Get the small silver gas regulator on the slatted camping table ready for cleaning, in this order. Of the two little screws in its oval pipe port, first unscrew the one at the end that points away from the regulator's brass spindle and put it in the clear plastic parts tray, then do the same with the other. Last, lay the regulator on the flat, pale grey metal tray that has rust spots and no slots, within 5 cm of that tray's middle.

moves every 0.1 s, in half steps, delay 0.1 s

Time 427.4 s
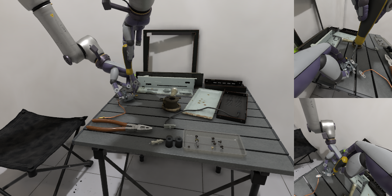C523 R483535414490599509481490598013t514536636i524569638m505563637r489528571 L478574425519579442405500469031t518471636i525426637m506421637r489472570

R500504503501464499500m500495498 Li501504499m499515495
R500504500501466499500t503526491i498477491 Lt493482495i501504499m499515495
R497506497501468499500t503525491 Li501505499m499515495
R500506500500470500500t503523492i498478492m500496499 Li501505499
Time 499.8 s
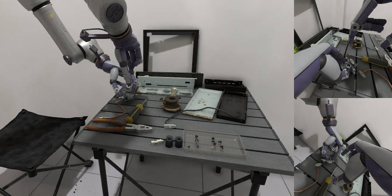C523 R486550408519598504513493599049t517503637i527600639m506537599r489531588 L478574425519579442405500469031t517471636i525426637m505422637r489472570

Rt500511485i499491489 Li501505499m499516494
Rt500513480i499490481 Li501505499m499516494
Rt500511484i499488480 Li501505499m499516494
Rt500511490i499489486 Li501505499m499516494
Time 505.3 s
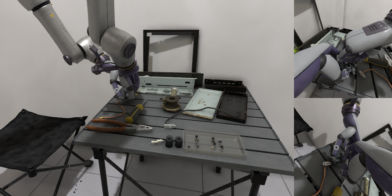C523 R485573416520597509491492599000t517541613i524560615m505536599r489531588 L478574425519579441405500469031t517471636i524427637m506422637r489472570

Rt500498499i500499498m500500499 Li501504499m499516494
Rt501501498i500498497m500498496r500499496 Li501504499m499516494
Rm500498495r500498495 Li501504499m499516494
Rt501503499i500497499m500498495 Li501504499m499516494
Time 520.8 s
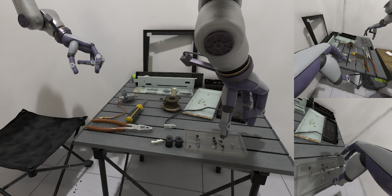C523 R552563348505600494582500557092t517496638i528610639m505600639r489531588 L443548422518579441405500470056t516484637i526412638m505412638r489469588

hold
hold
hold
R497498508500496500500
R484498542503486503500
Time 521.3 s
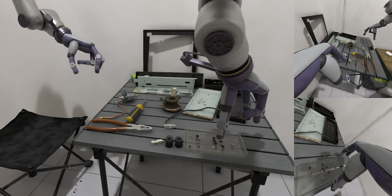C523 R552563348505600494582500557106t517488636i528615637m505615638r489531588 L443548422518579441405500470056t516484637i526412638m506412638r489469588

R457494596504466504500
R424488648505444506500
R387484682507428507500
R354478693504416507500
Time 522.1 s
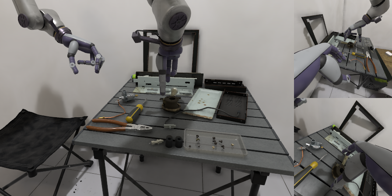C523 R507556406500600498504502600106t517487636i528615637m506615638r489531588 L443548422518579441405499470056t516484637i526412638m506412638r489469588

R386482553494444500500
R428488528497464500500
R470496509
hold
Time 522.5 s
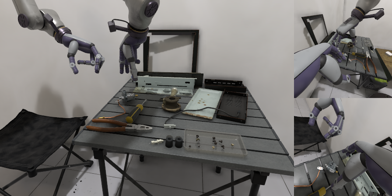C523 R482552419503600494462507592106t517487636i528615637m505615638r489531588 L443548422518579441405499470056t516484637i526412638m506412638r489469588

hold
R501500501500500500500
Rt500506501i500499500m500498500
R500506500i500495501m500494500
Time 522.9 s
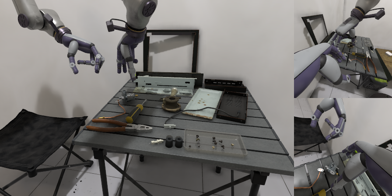C523 R481552420503600494461507592106t517487636i528615637m505615638r489531588 L443548422518579441405500470056t516484637i526412638m506412638r489469588

R500512500500498500500t500506501i499493501m500493500
R500520500t500506500i499494500
R500524500499498501500t500507500i499494500m500494500
R500528500t500505500i499491500m500494500
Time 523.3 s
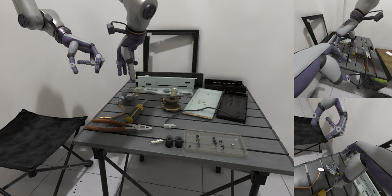C523 R481554420503600494460507591097t517495637i528608638m506609638r489531588 L443548422518579441405500470056t516484637i526412638m506412638r489469588

R500528500500498500500t499505500i499494500m500493500
R500530500t499506500i499491500m500490500
R501532501t500507500i500495500m500494500
R501534501t500505500i500495500m500495500
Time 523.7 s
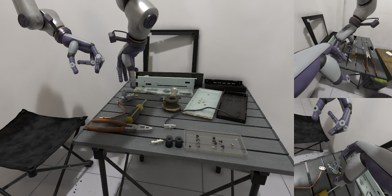C523 R481561420503600493459507591082t516502637i527600638m505601638r489531588 L443548422518579441405500470056t516484637i526412638m505412638r489469588

R500534500t500505500i500496500m500495500
R500532500t500505500i500496500m500495500
R500530500i500496500m500495500
R499526499t500501500i500499500m500499500
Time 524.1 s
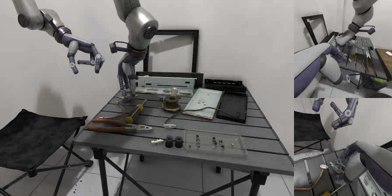C523 R481568420503600493459507591069t516509637i526594638m505594638r489531588 L443548422518579441405500470056t516484637i526412638m505412638r489469588

R500522500t501513499i500493499m500493499r500499497
R500518500t500501500i500499500m500499500r500501500
R500512500t501512499i499493500m500493499r500500498
Rt499496500i500501500m500502500r500501502
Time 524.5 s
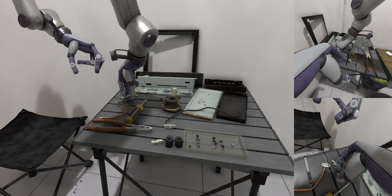C523 R481573420503600493459507591055t517517636i526589638m506589637r489530587 L443548422518579441405500470056t516484637i526412638m506412638r489469588

R500502500i500501500r500500501
Rm500503501
hold
Rt500499500
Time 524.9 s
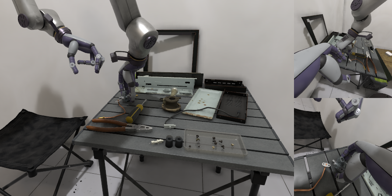C523 R481574420503600493459507591060t516513636i526590638m506590638r489531588 L443548422518579441405500470056t516484637i526412638m506412638r489469588

hold
hold
R500498500
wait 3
R500502500
R500504500
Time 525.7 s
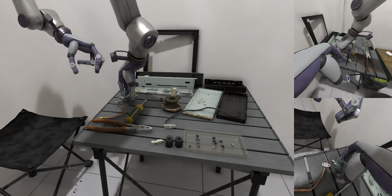C523 R481574420503600493459507591060t516513636i526590638m506590638r489531588 L443548422518579441405500470056t516484637i526412638m505412638r489469588

R500506500
R500506500
hold
hold
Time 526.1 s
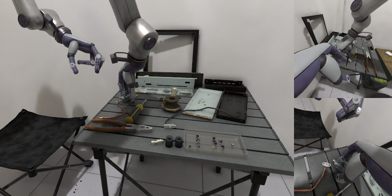C523 R481575420503600493459507591060t516513636i526590638m506590638r489531588 L443548422518579441405500470056t516484637i526412638m506412638r489469588

Rt500501500
Rt501505500i500498500m500497499r500500499
Rt500503500m500498500r500500501
Rt500506500i500497500m500497500r500500499
Rt501516498i499491499m500492498r500499496
Rt500503500i500498500m500498500r500500499
Rt501509499i500494499m500494499r500499497
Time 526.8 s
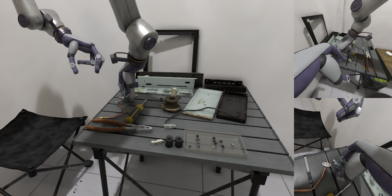C523 R481575420503600493459507591045t517523636i526584638m505584637r489530586 L443548422518579441405500470056t516484637i526412638m506412638r489469588

Rt500495501i500500501m500500501r500500503
Rt500500501i500499500r500500502
Rt500509499i500496500m500496500r500500499
Rt501519496i499491498m500492497r500499495
Rt502523494i499488498m500489497
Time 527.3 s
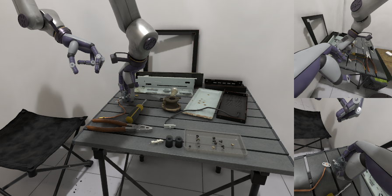C523 R481575420503600493459507591044t517523637i525584638m505583638r489530586 L443548422518579441405500470056t516484637i526412638m506412638r489469588

Rt502523494i499487498m500488496r500499495
Rt502525493i499486497m500487496r500499495
Rt502530491i499483497m500485495r500499495
Rt503535488i498480496m500482494r500499495
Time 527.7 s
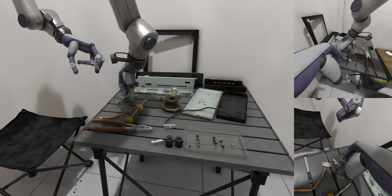C523 R481575420503600493459507591042t517524636i525583638m506583637r489529580 L443548422518579441405500470056t516484637i526412638m506412638r489469588

Rt503536487i498480495m500481494r500499495
Rt504539486i498477495m500478493r500499495
Rt503537487i498478495m500479494r500500495
Rt503535488i498479495m500481494r500500496
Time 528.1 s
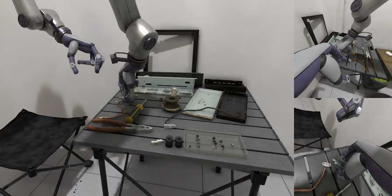C523 R481575420503600493459507591041t517525637i525582638m506582637r489527574 L443548422518579441405500470056t516484637i526412638m505412638r489469588

Rt503532490i499482496m500483495
Rt502528492i499485497m500486496
Rt502525493i499487497m500487496
Rt501523494m500488496
Rt502524493m500487496
Rt502530491i499483497m500484495
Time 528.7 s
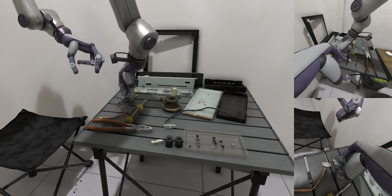C523 R481575420503600493459507591042t517524637i525582638m506582638r489528570 L443548422518579441405500470056t516484637i526412638m505412638r489469588

Rt503537487i498480495m500481493
Rt504539486i498478495m500479493
R500496500t504540485m500479492
R500492500
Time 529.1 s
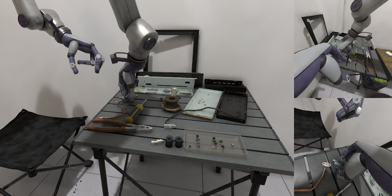C523 R481575420503600493459507591041t517524637i525582638m505582638r489528570 L443548422518579441405500470056t516484637i526412638m505412638r489469588

R501490501
R500488500t503538487i498479495m500481493
R500482500t503536487i498480495
R500476500t503534489i499481496m500482494
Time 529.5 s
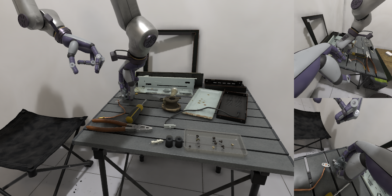C523 R481572420503600493459507591041t517524637i525582638m506582638r489528570 L443548422518579441405500470056t516484637i526412638m505412638r489469588

R500476500t503533490i499482496m500483495
R500476500t502531490i499483496m500484494
R500486500t502530491m500484495
Ri499484496m500485495
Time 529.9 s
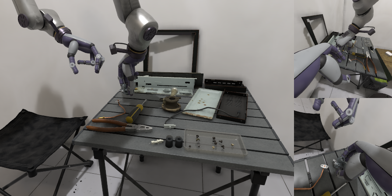C523 R481567420503600493459507591041t517524637i525582638m506582638r489528570 L443548422518579441405500470056t516484637i526412638m505412638r489469588

hold
Rt502531490i499483496m500484494
R500498500t502533490i499482496m500483494
R500488500t503534489m500482494
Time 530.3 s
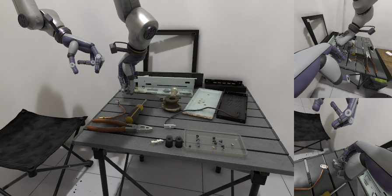C523 R481567420503600493459507591041t517524637i525582638m506582638r489528570 L443548422518579441405500470056t516484637i526412638m506412638r489469588

R501476501t503535488i499481495
R501462501
R501452501
R500446500
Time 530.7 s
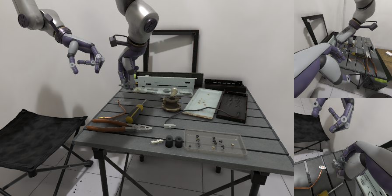C523 R481561420503600493459507591041t517524637i525582638m505582638r489528570 L443548422518579441405500470056t516484637i526412638m505412638r489469588

R501446499
R507454493496502501500
R515466487492508500500
R532482479486516499500
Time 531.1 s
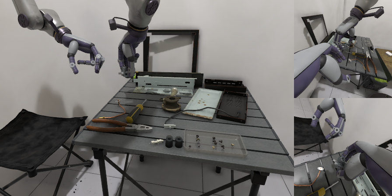C523 R482551419503600492460509591041t517524637i525582638m505582638r489528570 L443548422518579441405500470056t516484637i526412638m505412638r489469588

R546498474483522499500
R555510469482526498500
R558510469482528495500
R558510471483530494500
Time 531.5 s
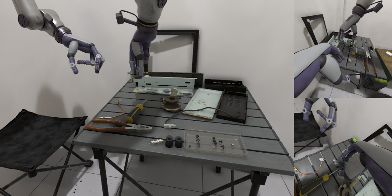C523 R492550412501598479476521595041t517524637i525582638m506582638r489528570 L443548422518579441405500470056t516484637i526412638m506412638r489469588

R558510474485532492500
R556508478486530491500
R553506481489530491500
R553504484491530490500
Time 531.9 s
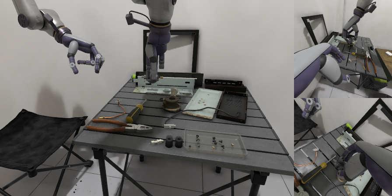C523 R505552406499595468500532595041t517524637i525582638m506582638r489528570 L443548422518579441405500470056t516484637i526412638m506412638r489469588

R554502485492530488500
R556502487495532488500
R553502490498532489500
R550502492499530487500
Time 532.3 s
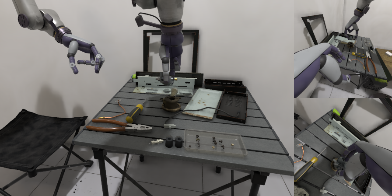C523 R516553402497593464525536590041t517524637i525582638m506582638r489528570 L443548422518579441405500470056t516484637i526412638m506412638r489469588

R550500495501530486500
R547498498503530486500
R544498501508530488500
R544498503509530489500
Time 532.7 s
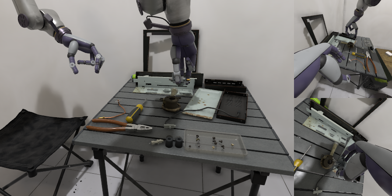C523 R527553401498594465548531582041t517524637i525582638m505582638r489528570 L443548422518579441405500470056t516484637i526412638m505412638r489469588

R539496505510528488500
R537496504510526488500
R534496507513524488500
R531496510516522491500
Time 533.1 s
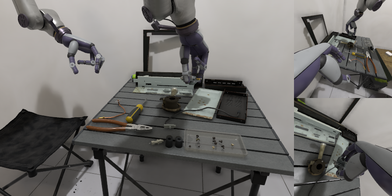C523 R535552402500596473566521572041t517524637i525582638m506582638r489528570 L443548422518579441405500470056t516484637i526412638m506412638r489469588

R529496511519522491500
R528494513520524490500
R524496511522522491500
R521496514522520494500
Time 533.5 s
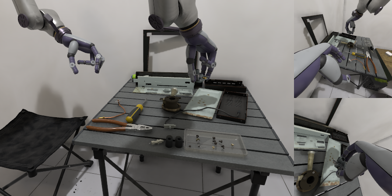C523 R542551405503599486579506561041t517524637i525582638m505582638r489528570 L443548422518579441405500470056t516484637i526412638m505412638r489469588

R516496515523518495500
R512500513524516497500
R509508513523514498500
R507520510516508499500
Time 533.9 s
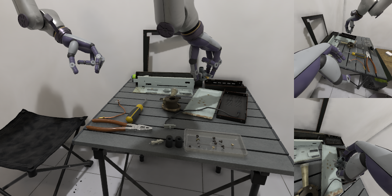C523 R545551409506600502586494550041t517524637i525582638m505582638r489528570 L443548422518579441405500470056t516484637i526412638m506412638r489469588

R505530506507504499500
R503538506503502500500
R501540504
R501532501
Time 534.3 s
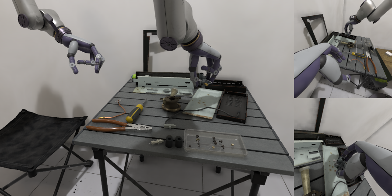C523 R546558410506600507588492547041t517524637i525582638m506582638r489528570 L443548422518579441405500470056t516484637i526412638m506412638r489469588

R501522501
R503512500501500499500i499481496m500481493
hold
hold
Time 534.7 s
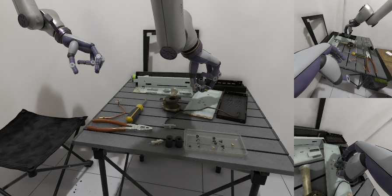C523 R546563410506600507588491547041t517524637i525582638m505582638r489528570 L443548422518579441405500470056t516484637i526412638m505412638r489469588

hold
R499504501
R500512500
R501520501
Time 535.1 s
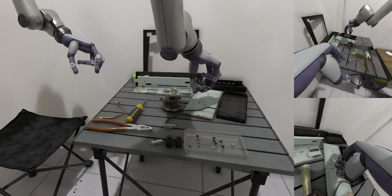C523 R546563411507600507588491547041t517524637i525582638m505582638r489528570 L443548422518579441405500470056t516484637i526412638m506412638r489469588

R501524501
R501526501
R501526501t502534489i499482496m500482494
R503522503
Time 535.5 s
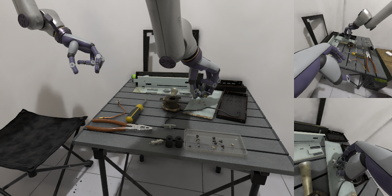C523 R546569411506600507588491547041t517524637i525582638m506582638r489528570 L443548422518579441405500470056t516484637i526412638m506412638r489469588

R504518502
R501514501
R501510501
R500508500
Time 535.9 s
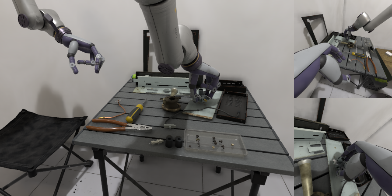C523 R547573411506600507588491547041t516524637i525582638m505582638r489528570 L443548422518579441405500470056t516484637i526412638m505412638r489469588

R501506501
R501506501
R500506500
R500502500
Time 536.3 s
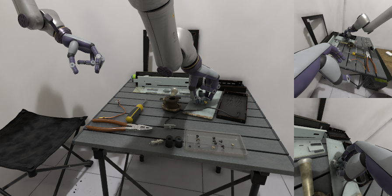C523 R547574411506600507588491547041t516524637i525582638m506582638r489528570 L443548422518579441405500470056t516484637i526412638m506412638r489469588

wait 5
R500500500
R500502500t503533490m500483494
Rt502532490i499483496
Rt502529492i499485497m500484495
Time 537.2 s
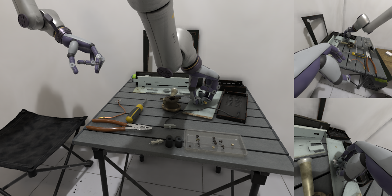C523 R547574411507600507588491547041t516524637i525582638m505582638r489528570 L443548422518579441405500470056t516484637i526412638m506412638r489469588

Rt502526493i499486497m500486495
Rt501522495i499489498m500488496
Rt501517496i500491499m500491497
R500502500t500512498i500494499m500494498
Rt500504500i500498500m500498500
Rt500499500i500501500m500501500
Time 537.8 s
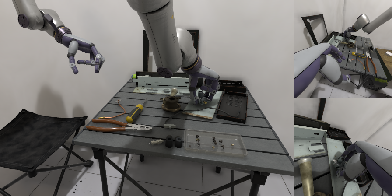C523 R547574411507600507588491547042t516523637i525582638m505582638r489528570 L443548422518579441405500470056t516484637i526412638m506412638r489469588

Rt500499500i500502500m500502500
Ri500501500m500501500
Rt500499500i500501500m500501500
Rt500497500i500503500m500503500
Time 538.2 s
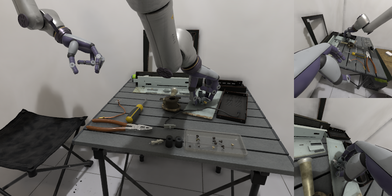C523 R547575411507600507588491547046t516521637i525584638m506584638r489528570 L443548422518579441405500470056t516484637i526412638m505412638r489469588

Rt500493500i501506500m500506500r500501508
Rt500493500i500504500m500504500r500501511
Rt500494500i500501500m500501500r500502514
Rt501494500r500502510
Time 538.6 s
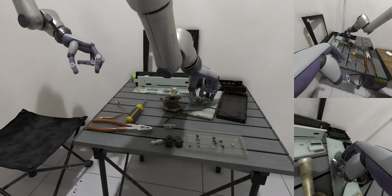C523 R547575411507600507588491547056t516516637i526589638m506589638r489528577 L443548422518579441405500470056t516484637i526412638m506412638r489469588

R500496500r500502507
R500492500t501496499i500501500m500501500
R500486500t500500499
R499480499t500502500
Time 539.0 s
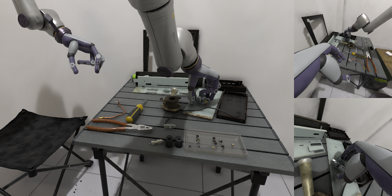C523 R547574411507600507588491547061t517511637i526588638m505588638r489530587 L443548422518579441405500470056t516484637i526412638m506412638r489469588

R497470497
R497460497t499502501
R497452497
R496446496
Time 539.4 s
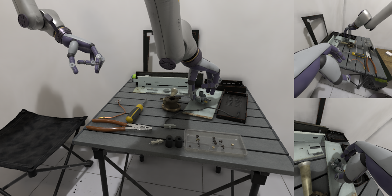C523 R547567411507599507588490547060t517513637i526589638m505589638r489531588 L443548422518579441405500470056t516484637i526412638m505412638r489469588

R491440490
R485436484
R481434479
R478436476
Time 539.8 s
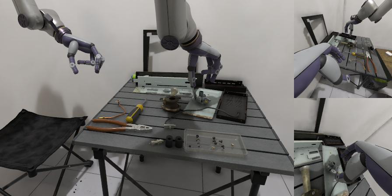C523 R545554409507599508588490547059t516513637i526589638m505589638r489531588 L443548422518579441405500470056t516484637i526412638m505412638r489469588

R480446478
R485462484
R492482491
hold
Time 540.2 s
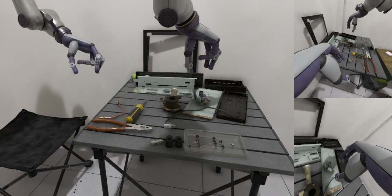C523 R540543404507599508588490547059t516513637i526589638m506589638r489531588 L443548422518579441405500470056t516484637i526412638m505412638r489469588

R500500500
hold
hold
hold
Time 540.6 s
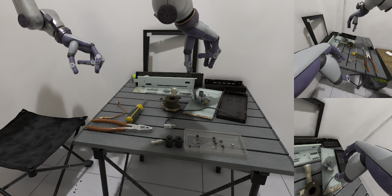C523 R540542404507600507588491547059t516513637i526589638m506589638r489531588 L443548422518579441405500470056t516484637i526412638m506412638r489469588

hold
hold
hold
hold
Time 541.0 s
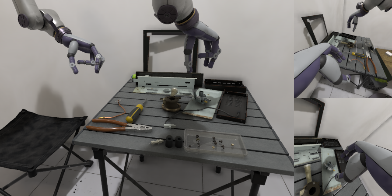C523 R540542404506600507588491547059t516513637i526589638m505589638r489531588 L443548422518579441405500470056t516484637i526412638m506412638r489469588

done
